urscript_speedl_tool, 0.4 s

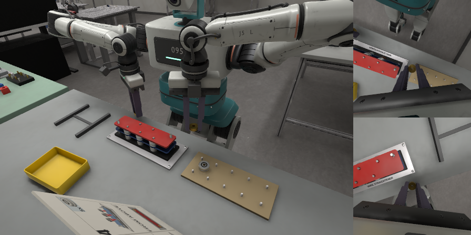R -175 451 657, 0 100 0, -47 0 88, 25. L 32 387 478, -1 100 0, 100 1 -6, 25. Base. Camera 492, -3 60 80, 100 5 0

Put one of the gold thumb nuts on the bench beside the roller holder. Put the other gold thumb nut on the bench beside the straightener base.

speedl(in_tool([0.000, 0.002, 0.052, 0.00, 0.00, 0.00]), a=5) # right
rq_move(255) # right
speedl(in_tool([0.017, 0.100, 0.027, 0.01, 0.01, 1.82]), a=5) # left
rq_move(255) # left
set_base([0.000, 0.000, 0.000])
